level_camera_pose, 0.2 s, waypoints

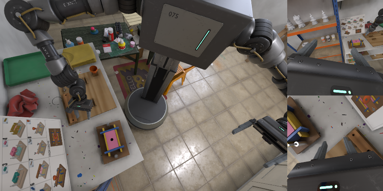R -244 773 216, -3 90 -43, -100 0 8, 53. L 421 410 34, -87 28 -40, -27 39 88, 110. Camera 862, 13 89 43, 99 -14 0
R439693304497590457400500508053 L605602259413528460473539588110

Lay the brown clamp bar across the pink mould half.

R426695312507590457401500485055 L605603259413528460472539588110
